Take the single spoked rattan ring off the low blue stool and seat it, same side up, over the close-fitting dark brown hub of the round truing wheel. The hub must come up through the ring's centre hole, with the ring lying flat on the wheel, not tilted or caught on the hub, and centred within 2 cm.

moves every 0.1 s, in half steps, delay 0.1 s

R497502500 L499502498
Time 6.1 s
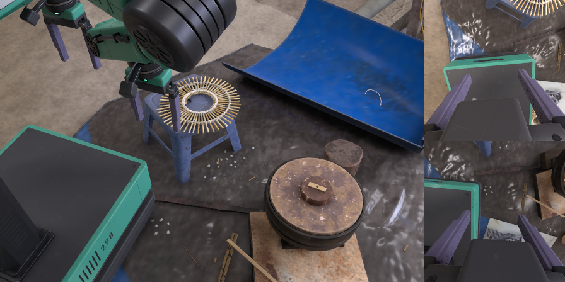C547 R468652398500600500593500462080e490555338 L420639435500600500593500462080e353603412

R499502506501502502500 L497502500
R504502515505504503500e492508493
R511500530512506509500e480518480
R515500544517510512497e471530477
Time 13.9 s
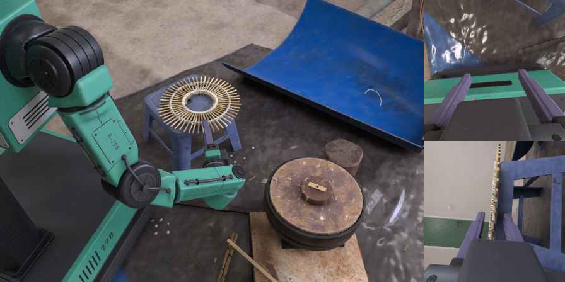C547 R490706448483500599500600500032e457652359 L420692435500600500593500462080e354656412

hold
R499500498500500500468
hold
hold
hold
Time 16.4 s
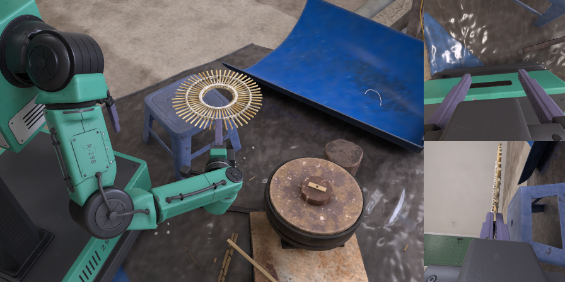C547 R502688432503500600500600500003e448646340 L420692435500600500593500462080e354656412

R562502408500528500500e490490485
R562504408502528499500e494494492
R561504409502528499500
R561506409502528499500
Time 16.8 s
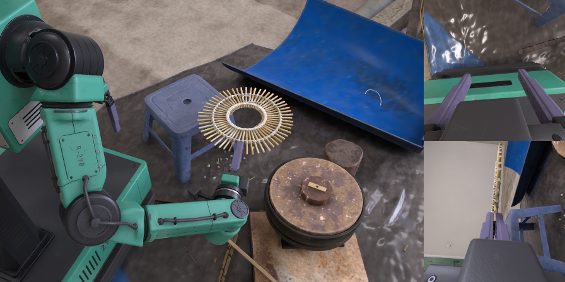C547 R515689412524500597500600500003e445644336 L420692435500600500593500462080e354656412

R562506408502530499500e496508511
R562508408500532500500e501510514
R561512406500532500500e509508511
R559516410500534500500e514508512
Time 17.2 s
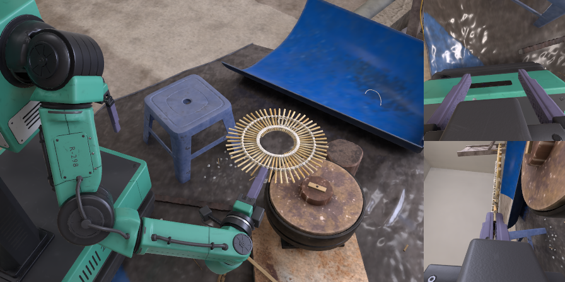C547 R529691391545500589500600500003e443644337 L420692435500600500593500462080e354656412

R557520417500536500500e514510514
R545520434502534499500e509514521
R533520451502530499500e503516526
R521518471500522500500e499512524
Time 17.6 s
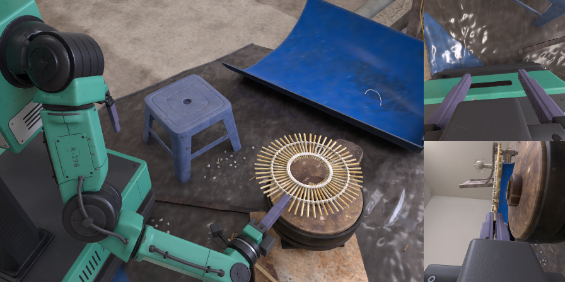C547 R540695375566500575500600500003e445646339 L420692435500600500593500462080e354656412

R510512484500514500500
R503506495500508500500
R502502499
hold
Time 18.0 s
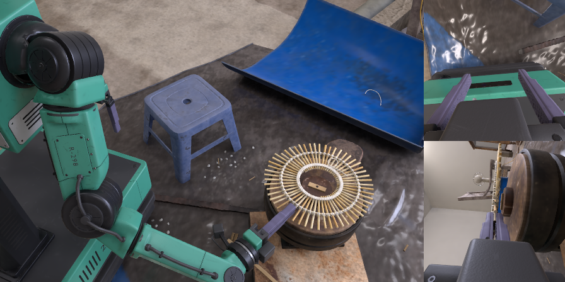C547 R542697372573500569500600500003e444648343 L420692435500600500593500462080e354656412

hold
R497508500498500501500
R494516499497500502500
R494520499497500502500
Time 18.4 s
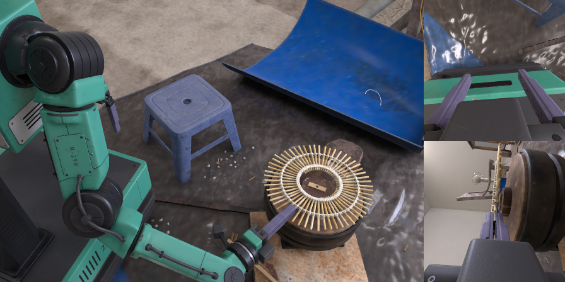C547 R542698371573502569499600499003e444648343 L420692435500600500593500462080e354656412

R497520500498500504500
R499520498
R498516501498500501500
R498510501
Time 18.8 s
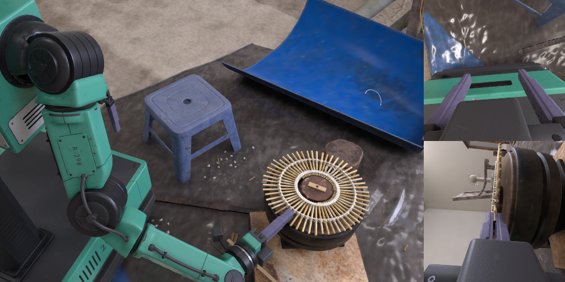C547 R542703371572504569497600497003e446648344 L420692435500600500593500462080e354656412

hold
R499500498500500500500
hold
R500500500500500500514
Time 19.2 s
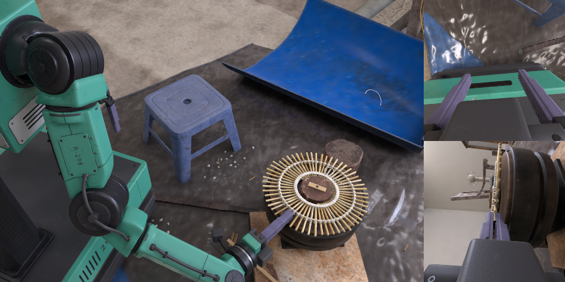C547 R542703371572505569496600496003e446649344 L420692435500600500593500462080e354656412

R500498500500500500508
hold
R497498500
R497502500
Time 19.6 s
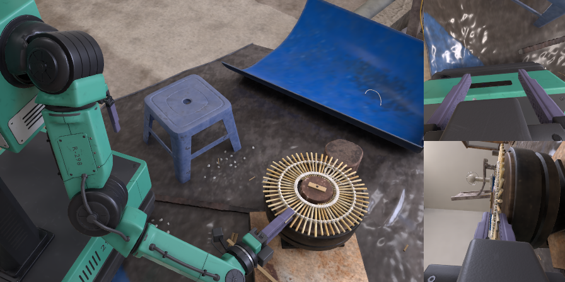C547 R542703371572505569496600496011e446648344 L420692435500600500593500462080e354656412

hold
R498500497
R491500492
R483502485
R480506480
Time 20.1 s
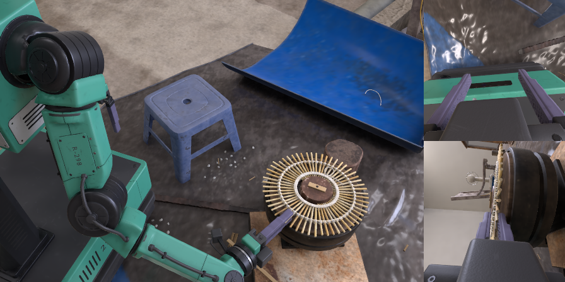C547 R541703370572506569496600496011e445648343 L420692435500600500593500462080e354656412

R476508479
R473506475
R472502474500500500517
R471486472
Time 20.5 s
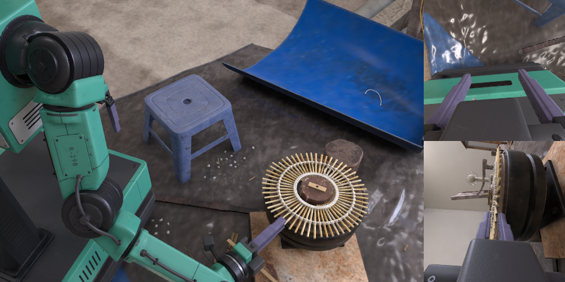C547 R536704366572506569496600496011e443648342 L420692435500600500593500462080e354656412

R472468474502500499528
R477452480
R483446485e458476472
R488456491
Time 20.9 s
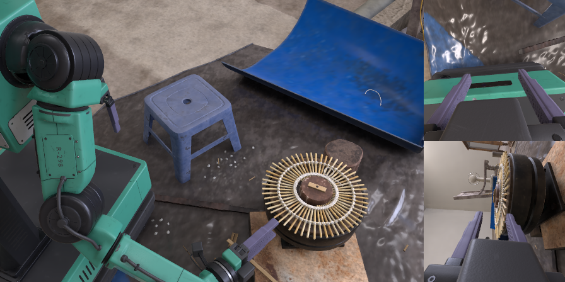C547 R530698360573506568496600496039e435646338 L420692435500600500593500462080e354656412

R493470495
R497484500
R498494501500498500504
hold
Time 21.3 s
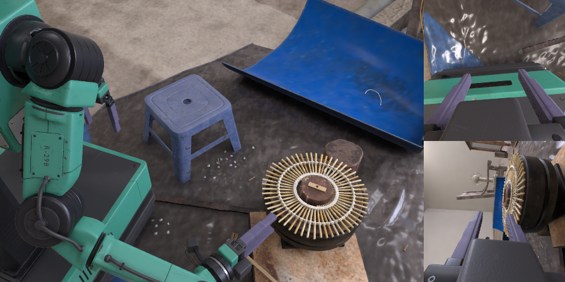C547 R529691359573505568496600496039e429642335 L420692435500600500593500462080e354656412

hold
R499502498502500499497
hold
hold
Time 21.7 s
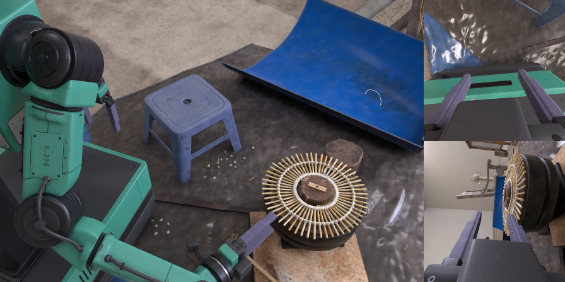C547 R529691359572505569496600497043e430642335 L420692435500600500593500462080e354656412

R500500500
hold
hold
hold
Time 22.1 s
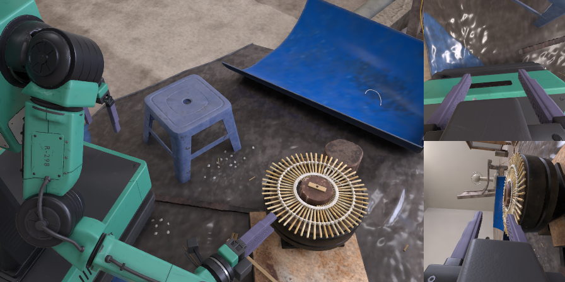C547 R529691359572505569496600497040e430642335 L420692435500600500593500462080e354656412

hold
hold
hold
hold
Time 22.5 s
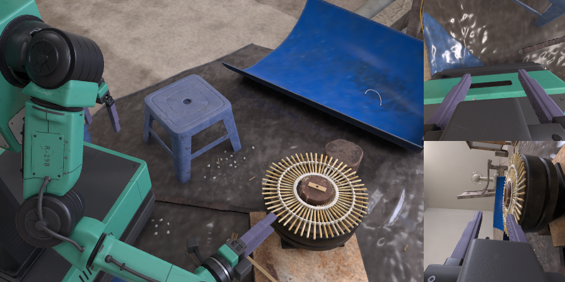C547 R529691359572505569496600497040e430642335 L420692435500600500593500462080e354656412

done
